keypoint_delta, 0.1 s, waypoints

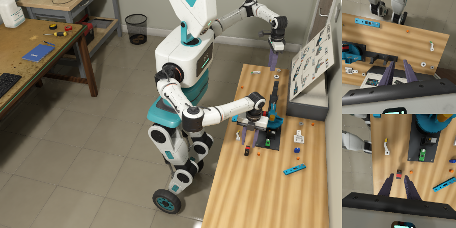R 320 1184 1102, -1 100 0, 93 1 -36, 38. L 508 1066 1556, 0 100 0, -3 0 100, 33. Base. Camera 2110, -3 67 74, 100 4 0

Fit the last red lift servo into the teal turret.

R499506501502500500502500500 L516493549500500503500500503 B500500500
